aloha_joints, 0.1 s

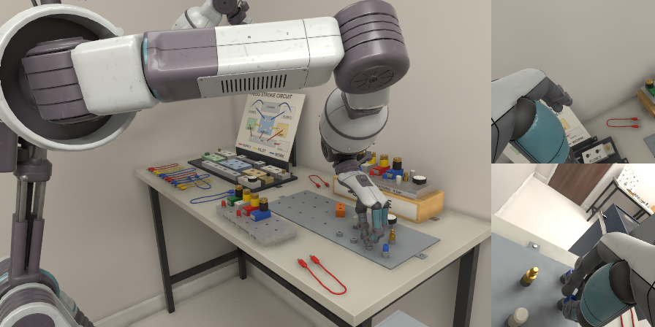R joints 111 40 -129 93 -97 94 -20, 640 -369 896, -9 -3 -100, -31 -95 6, 4, tips 21 44 153, 34 69 155, 9 68 154. L joints 91 35 -45 102 52 -105 45, 752 159 1325, 0 0 -100, -100 0 0, 119, tips 22 14 152, 30 -130 154, 6 -130 154. Torso joints 534. Camera -125 -869 1372, 58 76 -29, 78 -62 -7
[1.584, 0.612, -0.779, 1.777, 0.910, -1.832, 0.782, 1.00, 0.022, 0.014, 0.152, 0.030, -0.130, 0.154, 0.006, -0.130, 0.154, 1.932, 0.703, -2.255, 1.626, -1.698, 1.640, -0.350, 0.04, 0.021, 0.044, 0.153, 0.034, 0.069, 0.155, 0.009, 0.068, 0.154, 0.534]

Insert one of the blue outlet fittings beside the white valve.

[1.584, 0.612, -0.779, 1.777, 0.910, -1.832, 0.782, 1.00, 0.022, 0.014, 0.152, 0.030, -0.130, 0.154, 0.006, -0.130, 0.154, 1.932, 0.703, -2.255, 1.626, -1.698, 1.640, -0.349, 0.00, 0.022, 0.052, 0.151, 0.033, 0.067, 0.153, 0.009, 0.067, 0.153, 0.534]
